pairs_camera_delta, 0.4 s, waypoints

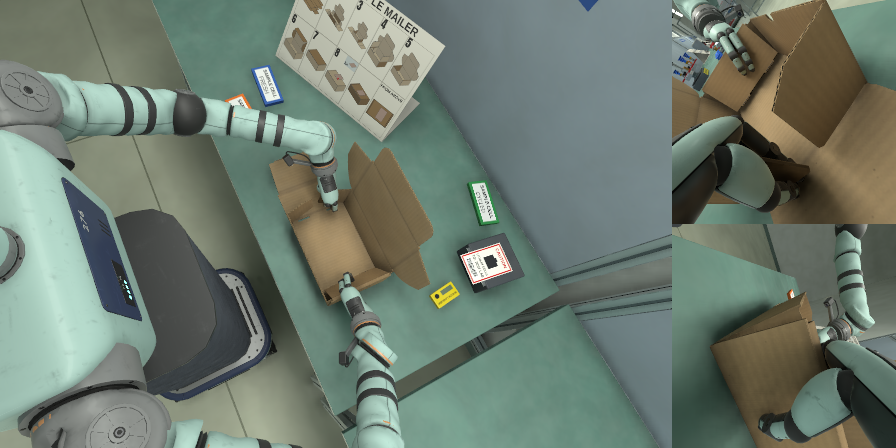R 42 161 945, 14 -11 98, -48 -88 -3, 33, tips 11 21 105, 19 68 105, 3 64 103. L -23 -54 1037, -4 29 96, -39 -89 25, 0, tips 7 -31 103, 18 -38 104, 4 -43 105. Base. Camera 971, 12 -33 -94

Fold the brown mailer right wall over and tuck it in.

R: position x=+3 y=+2 z=+1 rotation rx=-0.2 ry=+0.0 rz=+0.1 grip=-26 thumb thumb_x=+7 thumb_y=+39 thumb_z=-19 index index_x=-1 index_y=-16 index_z=-3 middle middle_x=+0 middle_y=-10 middle_z=+1 | L: position x=-4 y=+4 z=+12 rotation rx=+0.2 ry=-0.7 rz=+0.3 thumb thumb_x=+7 thumb_y=-15 thumb_z=-5 index index_x=-2 index_y=+8 index_z=-3 middle middle_x=-1 middle_y=+4 middle_z=-2 | base forward=+0 left=+0 turn_left=+0.0
